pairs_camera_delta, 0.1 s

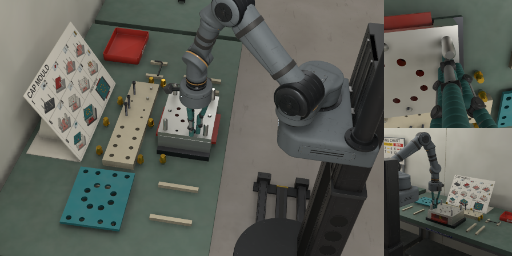R 6 8 1721, -4 71 70, 47 63 -62, 12. Base. Camera 1304, 4 -72 -70

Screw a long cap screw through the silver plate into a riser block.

position x=+0 y=-1 z=+1 rotation rx=-0.8 ry=+18.5 rz=+18.0 grip=-2 | base forward=+0 left=+0 turn_left=+0.0
